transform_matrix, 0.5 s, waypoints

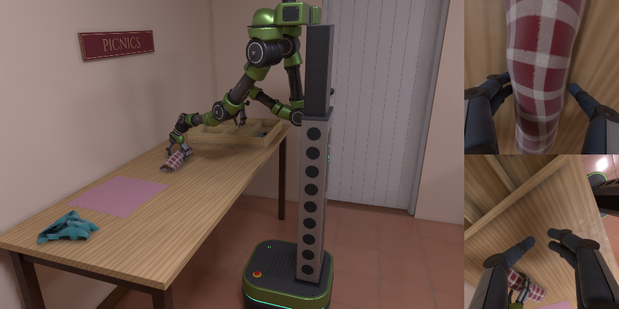R 378 -267 183, 1 0 -100, -88 47 -1, 19, tips 0 -19 146, 12 17 147, -12 18 147. L 677 -30 24, 1 0 -100, 100 7 1, 87, tips 0 53 145, 12 -52 147, -12 -52 147. Base. Camera -307 1659 726, 33 -88 -34, -94 -34 -3
right matrix: -0.475 -0.880 0.009 0.378 -0.880 0.475 0.001 -0.267 -0.005 -0.008 -1.000 0.183; gripper: 0.019; thumb: 0.000 -0.019 0.146; index: 0.012 0.017 0.147; middle: -0.012 0.018 0.147
left matrix: -0.075 0.997 0.006 0.677 0.997 0.075 -0.001 -0.030 -0.001 0.006 -1.000 0.024; gripper: 0.087; thumb: 0.000 0.053 0.145; index: 0.012 -0.052 0.147; middle: -0.012 -0.052 0.147
base: 0.000 0.000 0.000

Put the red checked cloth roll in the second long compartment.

left matrix: -0.075 0.997 -0.003 0.682 0.997 0.075 -0.003 -0.021 -0.003 -0.003 -1.000 0.023
